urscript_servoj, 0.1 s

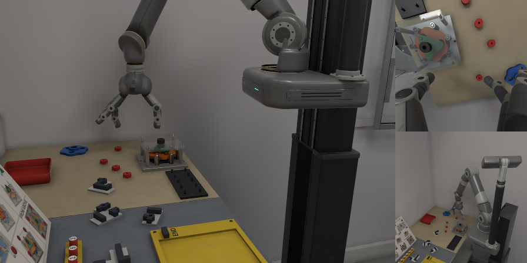R joints 28 36 1 114 -10 34 -26, 497 -224 127, 1 0 -100, 99 -15 1, 115, tips 0 -74 176, 30 123 159, 0 64 178, -30 124 157. Torso joints 873. Base. Camera 500 1081 467, -16 -95 -28, -99 16 2
servoj([0.4896, 0.6361, 0.0197, 1.9928, -0.1742, 0.5847, -0.4505])
rq_move(63)
set_thumb([0.000, -0.074, 0.176])
set_index([0.030, 0.123, 0.159])
set_middle([0.000, 0.064, 0.178])
set_ring([-0.030, 0.124, 0.157])
set_torso([0.873])
set_base([0.000, 0.000, 0.0000])

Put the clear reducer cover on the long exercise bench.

servoj([0.4817, 0.5730, 0.0457, 2.1365, -0.1883, 0.5033, -0.4856])
rq_move(91)
set_thumb([0.000, -0.066, 0.175])
set_index([0.030, 0.124, 0.158])
set_middle([0.000, 0.052, 0.178])
